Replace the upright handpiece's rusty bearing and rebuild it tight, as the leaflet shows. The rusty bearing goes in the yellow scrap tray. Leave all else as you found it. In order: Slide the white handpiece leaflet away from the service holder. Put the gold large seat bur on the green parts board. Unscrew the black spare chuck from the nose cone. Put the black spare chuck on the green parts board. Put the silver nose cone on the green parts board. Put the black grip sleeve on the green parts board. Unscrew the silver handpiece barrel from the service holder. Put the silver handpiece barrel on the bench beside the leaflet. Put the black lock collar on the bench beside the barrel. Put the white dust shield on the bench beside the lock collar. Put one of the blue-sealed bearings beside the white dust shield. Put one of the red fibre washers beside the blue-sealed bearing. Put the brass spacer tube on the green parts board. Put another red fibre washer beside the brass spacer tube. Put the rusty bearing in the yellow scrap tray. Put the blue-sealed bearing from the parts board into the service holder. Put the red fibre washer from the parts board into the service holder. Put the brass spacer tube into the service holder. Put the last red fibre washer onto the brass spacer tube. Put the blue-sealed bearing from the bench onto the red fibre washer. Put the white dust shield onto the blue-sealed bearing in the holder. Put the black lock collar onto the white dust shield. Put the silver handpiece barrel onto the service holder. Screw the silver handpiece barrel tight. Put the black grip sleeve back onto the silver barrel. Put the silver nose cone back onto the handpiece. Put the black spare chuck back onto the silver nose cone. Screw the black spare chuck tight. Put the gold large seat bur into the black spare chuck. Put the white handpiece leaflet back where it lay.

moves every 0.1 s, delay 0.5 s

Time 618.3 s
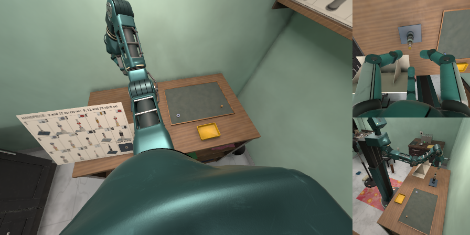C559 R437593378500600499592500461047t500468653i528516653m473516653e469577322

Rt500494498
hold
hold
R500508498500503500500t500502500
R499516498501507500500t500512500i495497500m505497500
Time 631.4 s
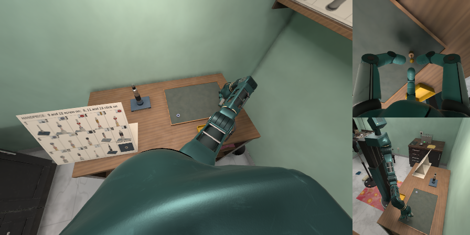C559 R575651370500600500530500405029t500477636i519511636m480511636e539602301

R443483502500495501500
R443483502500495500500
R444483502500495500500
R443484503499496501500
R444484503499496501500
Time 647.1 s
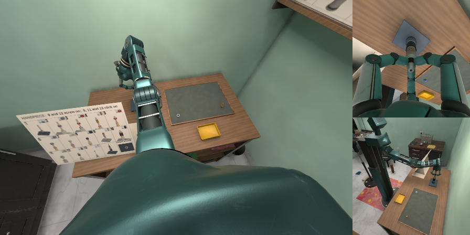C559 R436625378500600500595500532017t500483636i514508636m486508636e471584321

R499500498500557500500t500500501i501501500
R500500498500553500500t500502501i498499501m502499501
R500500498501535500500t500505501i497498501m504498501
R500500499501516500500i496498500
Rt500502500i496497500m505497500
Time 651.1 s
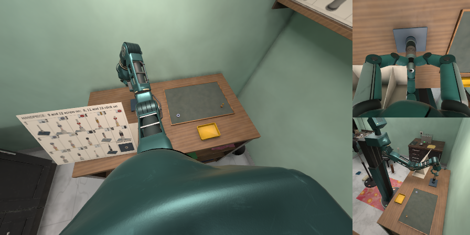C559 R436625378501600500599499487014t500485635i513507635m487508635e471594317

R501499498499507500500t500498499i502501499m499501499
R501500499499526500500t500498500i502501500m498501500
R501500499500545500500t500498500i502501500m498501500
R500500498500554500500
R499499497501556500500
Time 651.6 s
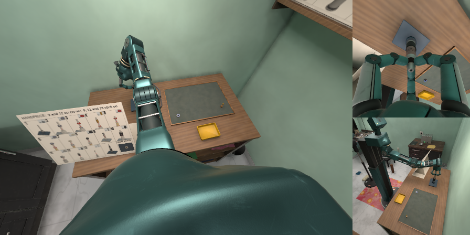C559 R436625378500600501595500532017t500483636i514508636m486508636e471584321

R499500497501557500500
R500500498500552500500t500503501i498499501m502499501
R500500499500533500500t500505501i497498501m504498501
R500500499500513500500i496498501
R500500499500503500500t500499500i496497500m500500499
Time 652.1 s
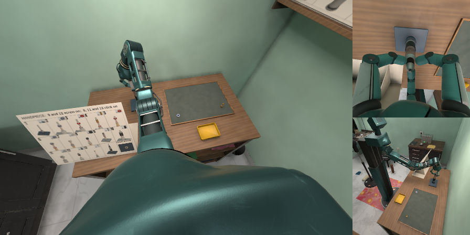C559 R436625378500600500592500461022t500480636i516509636m484509636e470598315

R501500499500496500500t500500499i499499499m502499499
R500501498500475500500t500506496i493496494m508495494
R500501498500454499500t500510494i489494491m513492491
R500500499500443500500t500510494i488493491
R501499499500441501500t500510494i487492490m513492491
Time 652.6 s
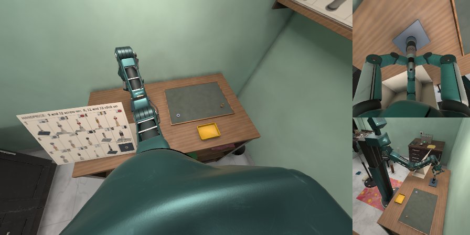C559 R436625378500600500561500421016t500483637i514508637m485508637e467602311

R501499499500443501500t500511492i485491488m514491489
R500499499500447501500t500509494i488493491m512493491
R500499498500467501500t500503498i496497497m504497497
Rt500499500i501500500m499500500
Rt500498500
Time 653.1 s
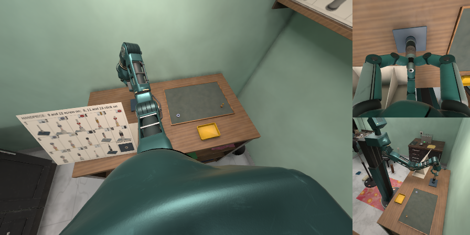C559 R436625378501600500599499483014t500484636i513507636m487507636e471595317

Rt500498500i502501500m498501500
R501500499t500498500m498501500
Rt500498500i502501500m498501500
hold
Ri502501500m498501500
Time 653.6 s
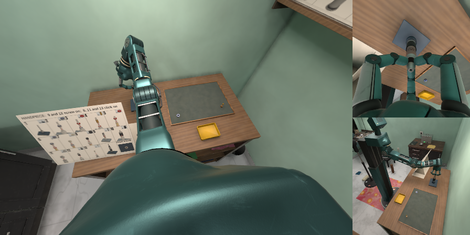C559 R436625378499600500595501532017t500483636i514508636m486508636e471583321

hold
hold
R501500498
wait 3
R500500498500523499500
R501500498500545499500
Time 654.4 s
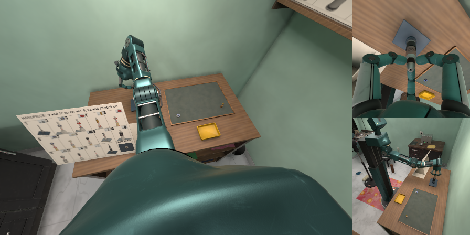C559 R436625378500600500595500531023t500480636i517510636m483510636e471583321

R500501497500557500500
R500499498501557501500
R499500498501557500500
R500500499500553500500t500503500i498499500m502499500
R499500499500535500500t500505500i496498500m504498500
R500500499501515500500i496498500
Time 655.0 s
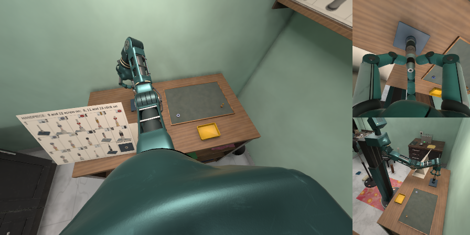C559 R436625378501600500600499492023t500480636i517510636m483510636e471595317

Rt500499500i496498500m504498500
R501500498500497500500t500498500i496498500m499500500
R501500498500477500500t500502499i497498498m503498498
R501500499500456500500t500508495i492495493m509495493
R500500499500444500500t500511493i489493490m513493490
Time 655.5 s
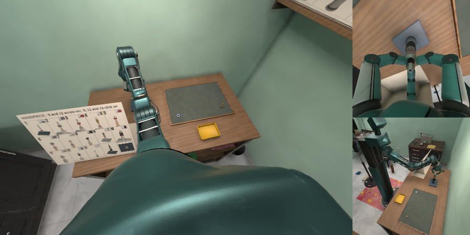C559 R436625378500600500562500422018t500483636i515509636m485509636e467602311

R500499499500441500500t500511493i488493490m513492491
R500499499500441500500t500512493i487492490m514492490
R500499498500445501500t500509494i489494492m511493492
R500499498500465501500t500503498i496498497m504498497
Rt500499500i501500500m499500500
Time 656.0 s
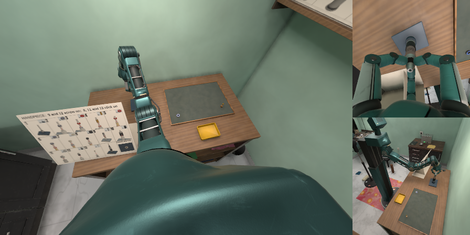C559 R436625378500600500587500452014t500483636i512507635m487508635e470598315

Rt500498500m499501500
R501499498500505500500t500498500i501501500m498501500
R501500498500524500500t500498499i501501499
R501500499500544500500m498501500
R500500498500555500500t500499500
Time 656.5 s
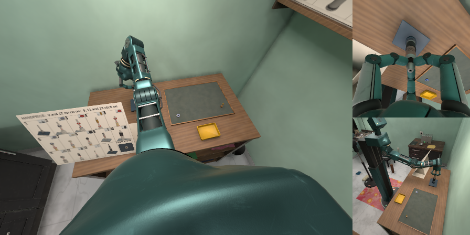C559 R436625378500600500595500532014t500483636i512507636m487508635e471583321

R500499498500557500500i502501500
R500500498500557500500t500500501i502501501m499501500
R500500498501553500500t500503501i499499501m502499501
R499500499501535500500t500505501i497498501m503498501
R500500499500515500500m504498501
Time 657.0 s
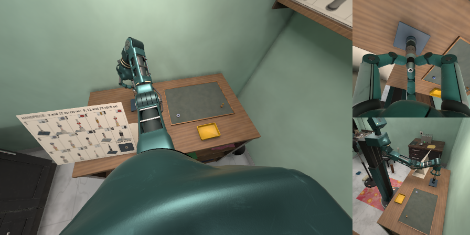C559 R436625378500600500600500492020t500480635i515508635m484509636e471595317

R501500499500503499500t500499500i496498500m504497500
R501500498500497499500t500502498i497498498m503498497
R501500498500477500500t500507495i492495494m509495493
R501500499500456500500t500510494i489494491m511493491
R501500499500444500500t500510494i489493491
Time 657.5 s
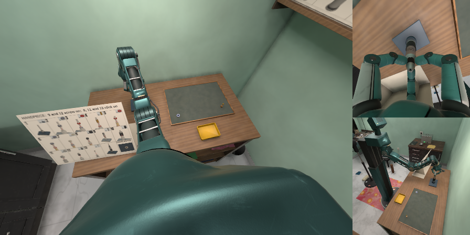C559 R436625378499600500562501422017t500483637i514508636m485509637e468602311

R501499499500441500500t500510493i488493490m512493490
R501499499500441501500t500512492i486492489m514492489
R501499499500445501500t500509494i489493491m511493491
R500499498500464501500t500503498i496498497m504498497
Rt500499500i501500500m499500500
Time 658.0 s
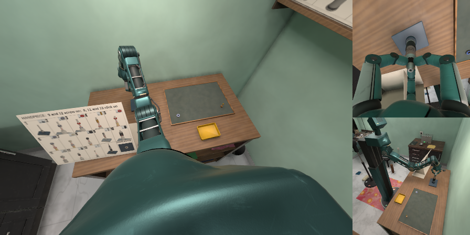C559 R436625378501600500587499451014t500484636i512507636m487507635e470598315

Rt500498500
R501499498500505500500t500498500i501501500m498501500
R501500498500524500500t500498500i502501500m498501500
R501500498500544500500t500498500m498501500
R500500498500555500500
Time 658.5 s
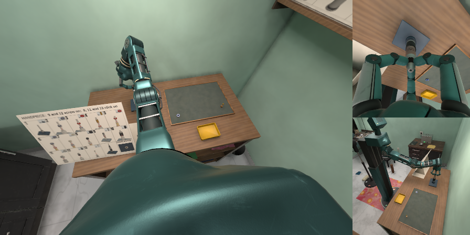C559 R436625378500600500595500532014t500484636i513507636m487508635e471583321

R500499498500557500500
R499500498500557500500i502501500m499501500
R499500499500553500500t500503501i498499501m502499501
R499500499501535500500t500505501i496498501m504498501
R500500499501516500500t500505500i496498500
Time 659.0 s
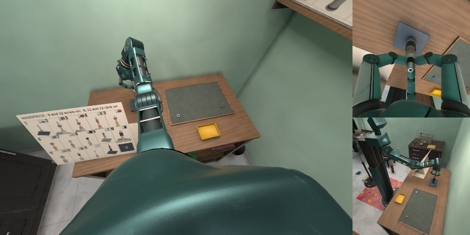C559 R436625378500600500600500492021t500480636i515509636m484509636e471595317

Rt500505500i495497500m500500499
Rt500502498i496498497m504498497
Rt500507494i490494492m511494492
Rt500510491i486492487m515491488
R501500498500496500500t500508494i489494491m512493492
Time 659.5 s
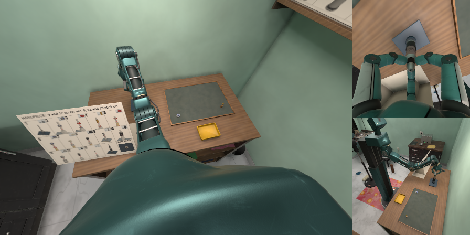C559 R436625378500600500562500422017t500483637i514508637m486508637e467602311

R501499498500477500500
R501499498500456500500t500508495i489493492m512493492
R501499499500444500500t500510494i487493490m513492490
R501499499500440500500t500511493i485492489m515491489
R501499499500440500500t500511492i484491487m516491488
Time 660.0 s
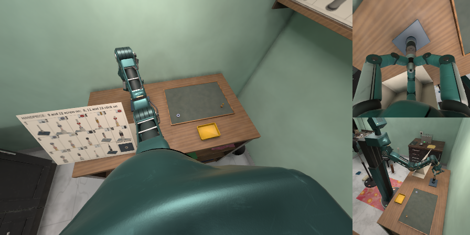C559 R436625378500600500561500421014t500485636i512507636m487508636e467602311

R501499498500445501500t500509494i488493491m512493491
R501499498500465502500t500503498i496497497m504497497
R501499498500486501500t500499500i501500500m499500500
R501499498500498500500t500498500
R501499498500505500500t500498500i501501500m498501500
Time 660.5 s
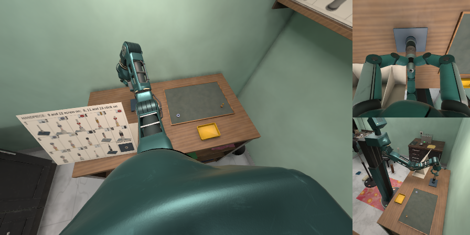C559 R436625378501600500600499491013t500485636i512507636m487508636e471591318

R501500498500524500500t500498500i502501500m498501500
R501500498500544500500t500497500m497502500
R500500498500554500500m498501500
R500500498500556500500
R499500498500557500500t500501500i502501500
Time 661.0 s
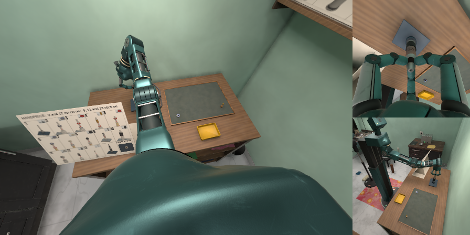C559 R436625378500600500595500532017t500482636i514508637m486508636e471584321

R499500499501553500500t500503501i497498500m502499501
R499499499501535500500t500505500i495497500m504498500
R500500499501515500500t500505500
R501500498500504500500t500505500i498499500m505497500
R501500498500497500500t500502498i496498497m504498498
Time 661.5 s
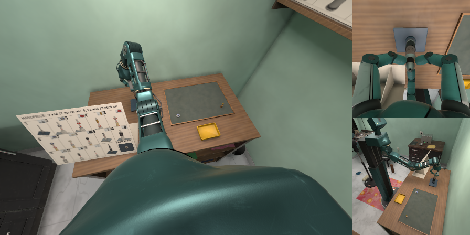C559 R436625378500600499588499453023t500479636i516509637m483510636e469600314

R501500498500477499500t500506495i490494492m510494493
R501501498500456499500t500511491i484491486m515491487
R501500499500444500500i485491488m514492488
R501499499499441501500t500512492i484491487m515491488
R501499499499440501500
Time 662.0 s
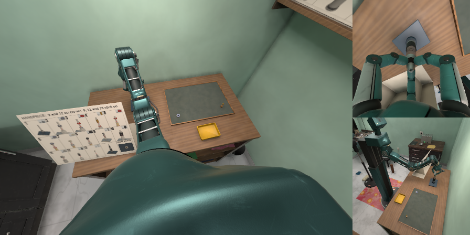C559 R436625378500600500561500421015t500484638i513508637m486508637e467602311

R501499498500445501500t500509494i488493491m512493491
R501499498500465501500t500503498i495497497m504498497
Rt500499500i500500501m499500500
Rt500498500i501501500
R501499498500505500500t500498500i501501500m499501500
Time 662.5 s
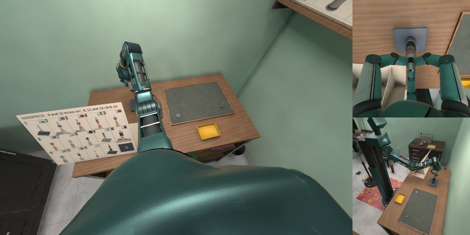C559 R436625378501600500600499491013t500484636i512507636m487508636e471591319

R501500498500523500500t500498500i502501499m498501500
R501500498500544500500t500497499i502501499m497502499
R500500498500555500500m498501500
R499499498501557500500t500499500
R499500498501557500500i502501500m499501500
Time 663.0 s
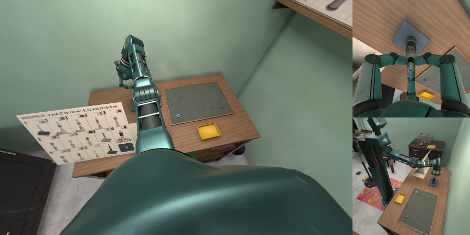C559 R436625378500600500595500532017t500482636i514508637m486508636e471583321

R500500498500553500500t500503501i498499501m502499501
R500500499500535500500t500505501i496498501m504498501
R500500499501515500500t500505500m504498500
Rt500505500i495497500m505497500
R500500498500497500500t500500499i499499499m502499499
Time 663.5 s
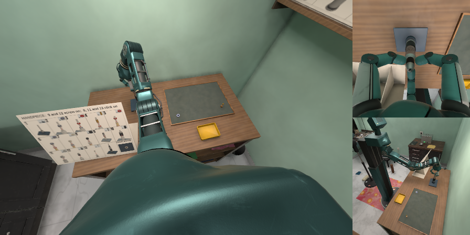C559 R436625378500600500588500453023t500479636i516509636m483510636e469600313

R501500498500477499500t500505496i493496494m507496494
R501501499500456499500t500510493i487492489m513492489
R501500499500444500500t500513491i484490486m516491487
R501499499499441501500
R501499499499441501500
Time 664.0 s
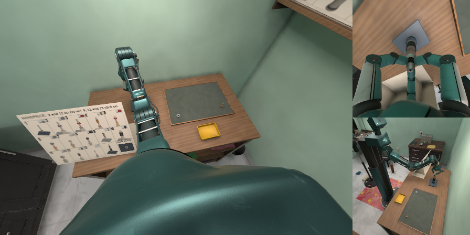C559 R436625378500600501562501421015t500483637i513508638m486508638e467602311

R500499498500445501500t500509494i488493491m512493492
R500499498500465501500t500503498i496497497m504497497
Rt500499500i501500500m499500500
Rt500498500
Rt500498500i501501500m499501500
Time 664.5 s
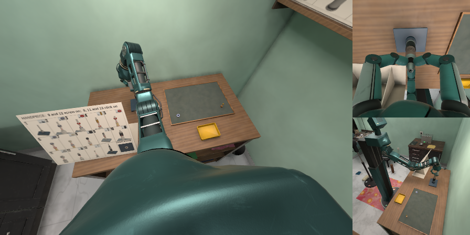C559 R436625378501600500600499491014t500484636i512507636m487507636e471591318

Rt500498500i502501500m498501500
Rt500498500m498501500
R501499498500504500500t500499500
R501500498500523500500i502501500m498501500
R501500499500543500500i502501500
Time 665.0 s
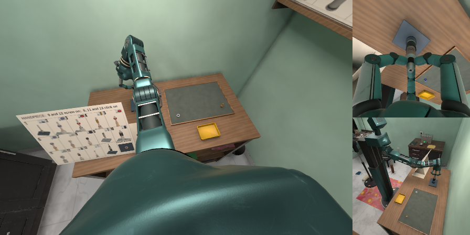C559 R436625378500600500595500531018t500481636i514508636m485508636e471583321

R500500498500554500500
R500499498501557500500
R500500498501557500500
R500500498500553500500t500503500i498499500m502499500
R499500499500535500500t500505500i496498500m504498500
R500500499500515500500t500505500i496498500
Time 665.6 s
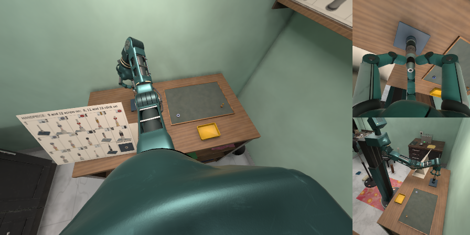C559 R436625378500600500600500492023t500480636i517510636m483510636e471594317

Rt500499500i496497500m504498500
R501500498500497499500i498499500m499500500
R501500498500478499500t500505497i494497496m506497496
R500500499500456500500t500511494i489494491m512493491
R500500499500444500500t500513492i486492488m514492489
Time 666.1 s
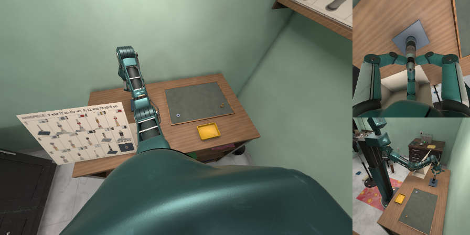C559 R436625378499600500562500422018t500483636i515509637m485509636e467602311

R501499499500441501500t500512492i485491488m514492489
R501499499500441501500
R501499498500445501500t500509494i489493491m511493492
R500499498500465501500t500503498i496498497m504498497
Rt500499500i501500500m499500500
